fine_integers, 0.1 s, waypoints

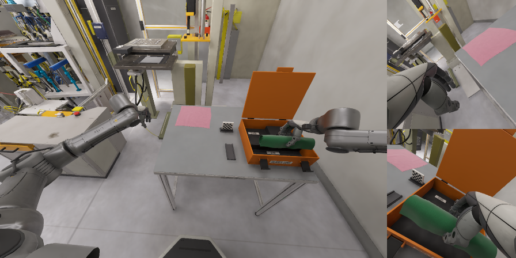R 589 -424 960, -6 12 -99, 100 0 -6, 42, tips 13 18 134, 25 77 135, 6 77 136, -11 77 131. L 695 320 935, 2 0 -100, -100 3 -2, 33, tips 15 -26 134, 25 -75 136, 6 -75 135, -11 -75 131. Base. Camera 138 4 1449, 71 5 -70, 6 -100 0
58873,-42439,96004,-21339,-21306,-676,4242,1326,1833,13427,2451,7689,13536,591,7700,13583,-1119,7727,13134,69532,32010,93537,-21818,22387,-221,3285,1451,-2608,13446,2467,-7508,13553,647,-7517,13533,-1123,-7532,13129,0,0,0

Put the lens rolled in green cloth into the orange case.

58393,-42361,92105,-21340,-21306,-672,2759,1630,4958,12626,2320,6099,13136,582,6675,13268,-1119,7329,13034,69496,32020,93559,-21807,22470,-205,3216,1432,-2618,13445,2465,-7509,13483,651,-7550,13527,-1119,-7506,13094,-97,15,5
